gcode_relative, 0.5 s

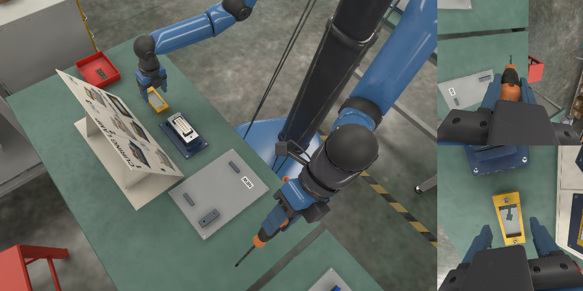R 514 -331 883, 0 0 -100, 100 -4 0, 68. L 628 319 1210, 50 0 -87, 83 -29 47, 31. Base. Camera 844 347 1824, -35 -34 -88, -76 65 5

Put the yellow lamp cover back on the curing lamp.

T1 G91 G1 X0.2 Y-8.9 Z-14.7
T2 G91 G1 X0.0 Y0.0 Z0.0 A0.0 B0.0 C0.0 S0.5
